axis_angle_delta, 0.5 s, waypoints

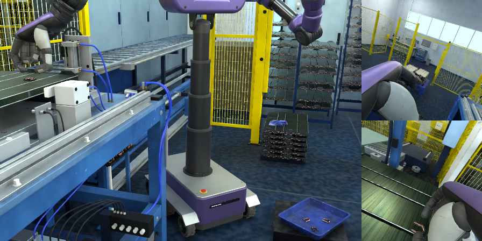R 511 -1044 1117, 18 -19 -97, -73 -69 0, 26, tips 28 45 196, 29 119 198, 10 76 130, -17 71 116, -37 68 104. L 755 -23 1482, 1 -85 -52, -98 9 -16, 168, tips 26 18 216, 37 -182 218, 7 -183 219, -22 -184 213, -49 -181 180. Camera 2007 -1178 1356, -85 44 -29, 46 89 0

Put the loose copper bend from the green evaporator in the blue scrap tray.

right position: 0.0 0.1 -3.0; rotation: -0.94 -0.31 0.12 0.8; gripper: 2.6; thumb: 0.0 0.0 0.0; index: 0.1 0.0 0.0; middle: 0.1 0.0 0.0; ring: 0.0 0.0 0.0; little: 0.0 0.0 0.0
left position: 0.0 -0.1 0.0; rotation: -0.19 -0.73 -0.65 0.1
